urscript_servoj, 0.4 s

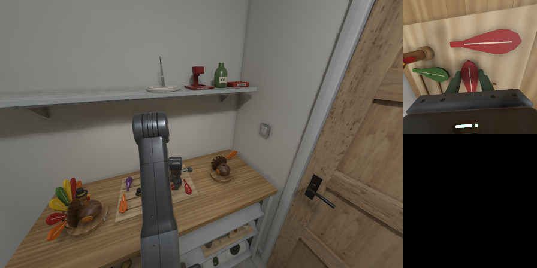R joints 8 47 90 7 28 74, 591 -125 889, 27 2 -96, -96 -3 -27, 41. Torso joints 494. Base. Camera -82 -35 1569, 84 -34 -42, -37 -93 0
servoj([0.1360, 0.8122, 1.5715, 0.1269, 0.4910, 1.2999])
rq_move(161)
set_torso([0.494])
set_base([0.000, 0.000, 0.0000])

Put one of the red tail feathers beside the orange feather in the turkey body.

servoj([0.1352, 0.7597, 1.5683, 0.1138, 0.5430, 1.3147])
rq_move(172)
set_base([0.000, 0.000, -0.0002])
